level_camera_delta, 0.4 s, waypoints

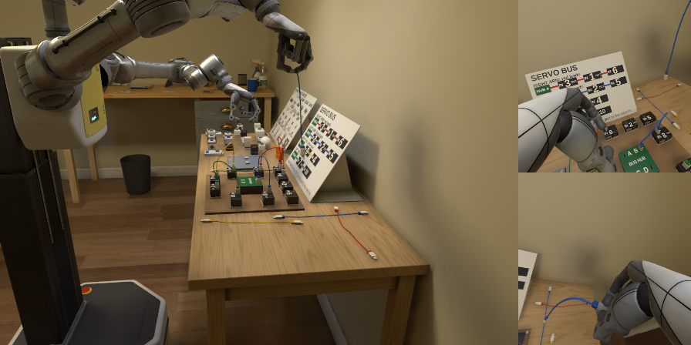R 88 83 986, 1 100 0, 91 -1 -42, 0, tips 18 40 122, 19 63 123, 7 49 68, -11 47 60. L -49 283 1283, 5 91 -42, -99 0 -12, 16, tips 16 -28 122, 18 -73 124, 7 -47 80, -11 -43 71. Base. Camera 1285, 0 35 94, 100 -1 0

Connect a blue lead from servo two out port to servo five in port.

R420498597500456502500t501518492i504483491m500500500r500500500 L502506465500500500499t500500500m500500500r500500500 B500500500
